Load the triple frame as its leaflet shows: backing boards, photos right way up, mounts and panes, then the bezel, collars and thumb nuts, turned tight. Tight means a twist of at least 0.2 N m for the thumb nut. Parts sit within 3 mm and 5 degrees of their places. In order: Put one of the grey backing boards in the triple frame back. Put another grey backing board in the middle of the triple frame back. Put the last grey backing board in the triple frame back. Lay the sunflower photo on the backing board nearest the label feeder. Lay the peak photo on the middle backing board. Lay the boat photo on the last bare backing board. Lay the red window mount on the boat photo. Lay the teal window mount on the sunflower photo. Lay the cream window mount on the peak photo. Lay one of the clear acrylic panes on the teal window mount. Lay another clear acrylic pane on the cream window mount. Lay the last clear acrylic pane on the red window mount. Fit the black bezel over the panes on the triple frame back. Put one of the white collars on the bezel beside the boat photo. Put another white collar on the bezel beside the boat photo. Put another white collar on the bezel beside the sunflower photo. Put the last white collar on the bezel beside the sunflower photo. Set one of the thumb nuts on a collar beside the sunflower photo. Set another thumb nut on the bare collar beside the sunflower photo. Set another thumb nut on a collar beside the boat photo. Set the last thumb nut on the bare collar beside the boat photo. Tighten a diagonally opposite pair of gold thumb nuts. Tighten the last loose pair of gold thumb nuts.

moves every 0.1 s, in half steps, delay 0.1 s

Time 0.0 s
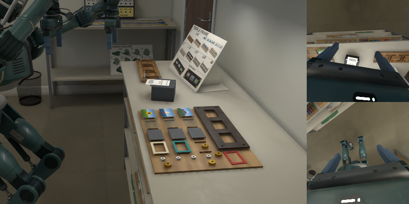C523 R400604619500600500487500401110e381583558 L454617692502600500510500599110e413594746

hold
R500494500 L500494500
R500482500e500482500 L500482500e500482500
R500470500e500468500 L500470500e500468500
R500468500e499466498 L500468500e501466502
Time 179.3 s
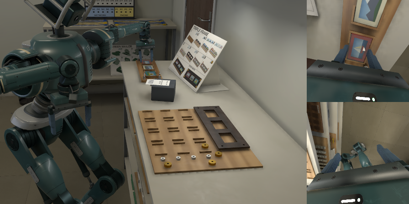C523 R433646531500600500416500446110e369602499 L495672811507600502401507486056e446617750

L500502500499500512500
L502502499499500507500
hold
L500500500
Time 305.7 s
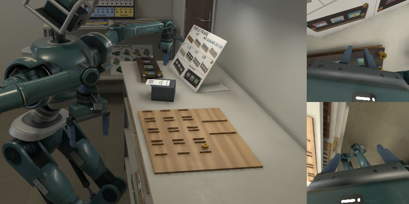C523 R450646512500600500423500436110e390601472 L524661762498600500475500403034e456610730

B504494493
hold
hold
hold
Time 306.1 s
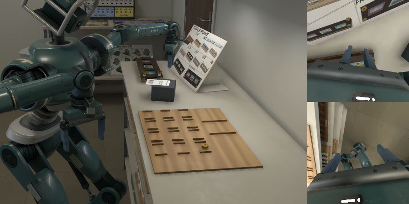C523 R448646507500600500421500438110e387601469 L529661755498600500473500404034e460610724

hold
hold
hold
L503470496
L506442486500500500504
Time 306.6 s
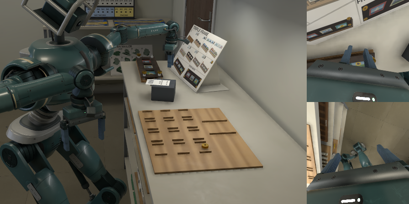C523 R448646507500600500421500438110e387601469 L529661755498600500473500404034e460610724

L509444452500504500500
L512462416500506500500
L517482396500508500497
L518494389500508500500e498504501
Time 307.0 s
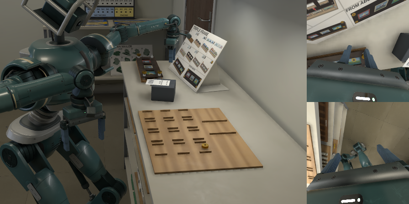C523 R448646507500600500421500438110e387601469 L530651745498600500471500404038e459609724

L518498386498508501500e511508499
L517498384498508501500e517510498
L516498382498508501500
L516498382500508500500
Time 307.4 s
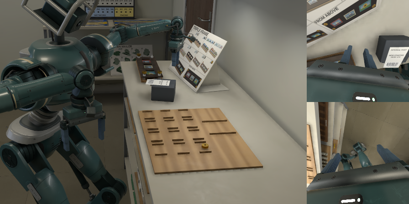C523 R448646507500600500421500438110e387601469 L534649722498600501465500406035e460610724

L517498384500508500500
L518500386498508501500
L518502389498508501500
L517502387498508501500
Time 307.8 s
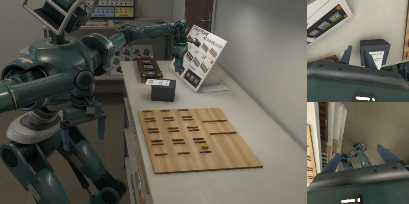C523 R448646507500600500421500438110e387601469 L537649698498600501460500408035e468611722

L517500387498508501500
L518498389500508500500
L516500390500508500500
L513504389499508498500
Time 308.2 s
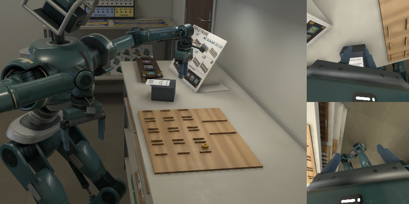C523 R448646507500600500421500438110e387601469 L540649674498600501455500411035e482612716

L512504387497508499500
L513502384498506501500
L514500386500506500500e575504433
L515500388500508500500e570500427
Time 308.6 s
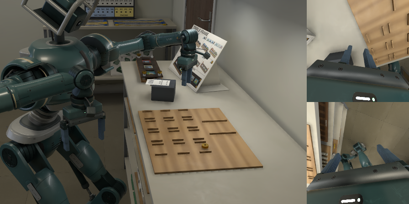C523 R448646507500600500421500438110e387601469 L542650650498600501450500413035e497615705

L513500389499508498500e563500423
L514500386500508500500e561498415
Re500500500 L514496386500508500500e554484414
L515494388499508498500e547480409
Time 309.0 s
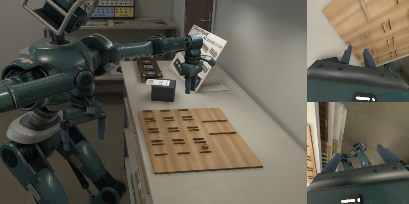C523 R448646507500600500421500438110e387601469 L545650626498600501445500416035e511615689

L515496388497508499500e540486406
L514500386498508501500e534484402
L517500387499508498500e525476403
L517500387499508498500e518476398
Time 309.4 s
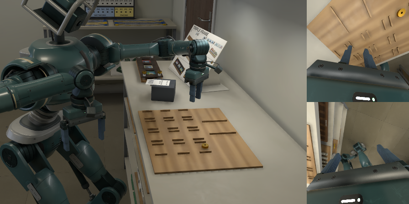C523 R448646507500600500421500438110e387601469 L548649602497600501440499420035e519611668

L519502388499508498500e512488391
L518504390499508498500
L517520391499510498500
L515538397500510500500
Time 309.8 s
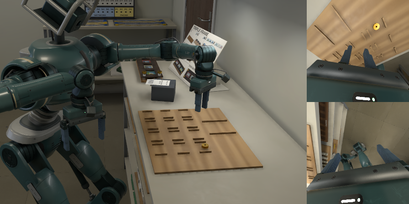C523 R448646507500600500421500438110e387601469 L551649578498600501436500423035e521608645

L512566416
L509586441
L505586472
L503568489
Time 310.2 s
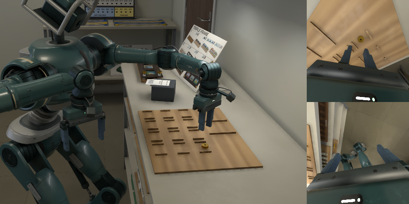C523 R447646507500600500421500438110e387601469 L553661560498600502433500426035e518612626

L502538499
hold
L501502502
hold
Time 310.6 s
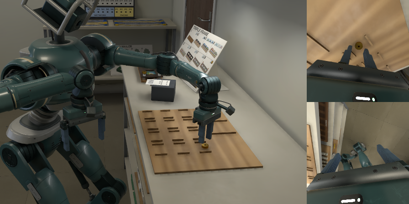C523 R448646507500600500421500438110e387601469 L553670559498600502433500426035e518616625

hold
hold
L498500501
L499500503
hold
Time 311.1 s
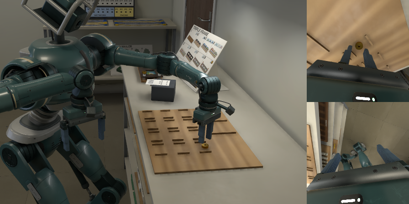C523 R448646507500600500421500438110e387601469 L553671559498600501433500426035e518617625

hold
hold
L501514493500498500503
L501526488500496500500
L502530490500496500496
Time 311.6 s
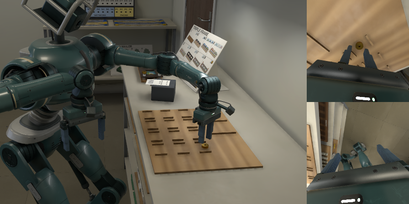C523 R448646507500600500421500438110e387601469 L554671559498600501433500426039e518617625

L500522496
L501514497
L502510499
hold
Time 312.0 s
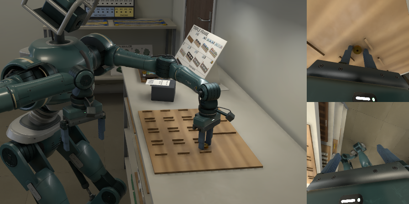C523 R448646507500600500421500438110e387601469 L554676558498600501434500425035e517619623

hold
L500500500500500500481
hold
hold
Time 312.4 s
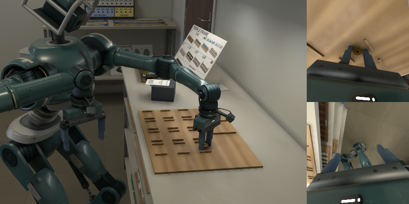C523 R448646507500600500421500438110e387601469 L554677558498600501434500425033e517620623

hold
hold
hold
L500470500
L502436499
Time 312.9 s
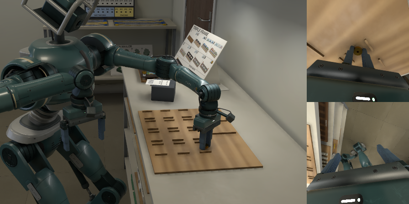C523 R448646507500600500421500438110e387601469 L554677558498600501434500425025e517620623

L500404500
L497392504
L497392504
L499408503
